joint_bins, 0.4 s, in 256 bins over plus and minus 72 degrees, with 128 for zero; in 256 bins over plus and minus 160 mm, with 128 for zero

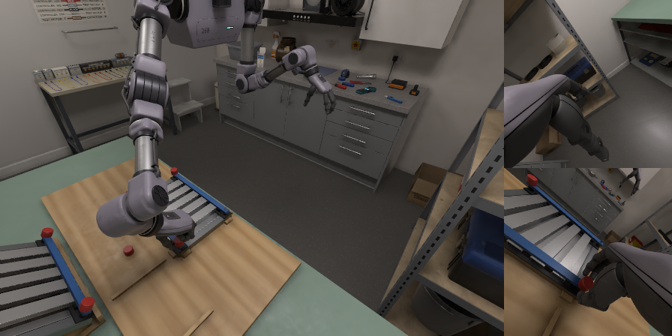R joints 43 34 24 55 -95 -127, 443 -515 67, 2 0 -100, -3 100 0, 31, tips 15 24 124, 23 71 126, 5 70 125, -11 40 66, -27 38 60. L joints -5 -4 131 -3 -89 -2, 410 260 214, 0 0 -100, -100 0 0, 96, tips 15 12 123, 26 -105 124, 5 -106 125, -16 -106 122, -40 -102 103. Torso joints 655. Base. Camera 870 -701 634, -53 61 -60, 75 66 2

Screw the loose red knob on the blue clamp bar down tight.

130 128 125 127 128 127 84 128 128 128 128 128 128 128 128 128 128 128 128 128 128 128 128 128 128 128 128 128 255 128 128 128 128 128 128 128 128 128 128 128 128 128 128 128 127 128 128 128
